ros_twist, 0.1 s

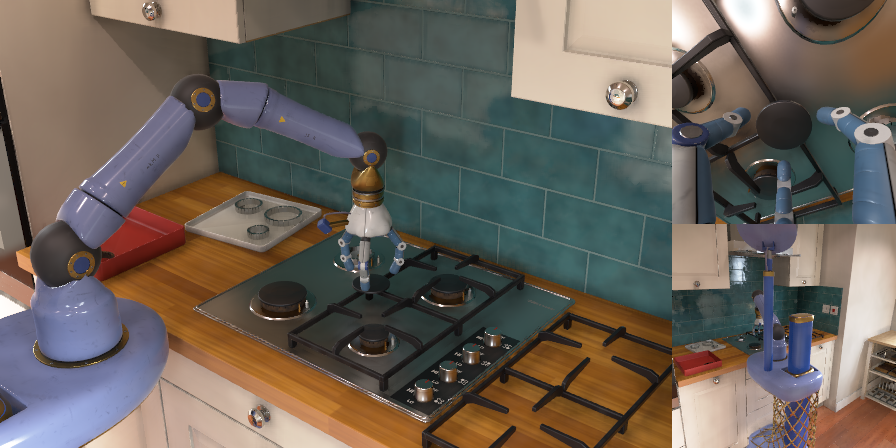R 577 -216 64, 0 0 -100, 87 50 0, 84, tips 0 -50 146, 44 25 147, -43 25 147. Base. Camera -596 -1206 882, 67 61 -42, 66 -75 -3

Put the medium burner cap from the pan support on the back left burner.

twist: {linear: {x: 0.000, y: -0.006, z: -0.054}, angular: {x: 0.00, y: 0.00, z: 0.00}}
gripper: {position: 0.085}
thumb: {thumb_x: 0.000, thumb_y: 0.000, thumb_z: 0.000}
index: {index_x: 0.000, index_y: 0.000, index_z: 0.000}
middle: {middle_x: 0.000, middle_y: 0.000, middle_z: 0.000}
cmd_vel: {linear: {x: 0.000, y: 0.000}, angular: {z: 0.00}}
